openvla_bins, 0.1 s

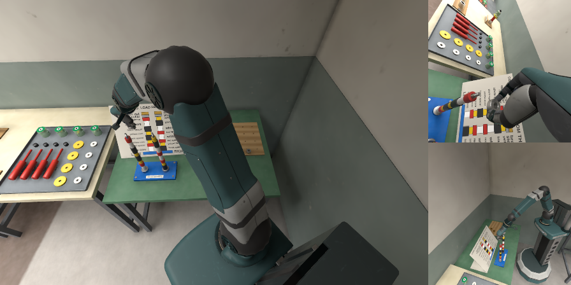R -342 -74 781, 10 50 86, -84 -42 34, 12, tips 16 27 124, 15 64 125, 7 45 63. Base. Head -36 52. Camera 1645, 0 -62 -78

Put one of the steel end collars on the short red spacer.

122 134 128 128 126 126 0 128 128 128 128 128 128 128 128 128 128 128 128 128 128
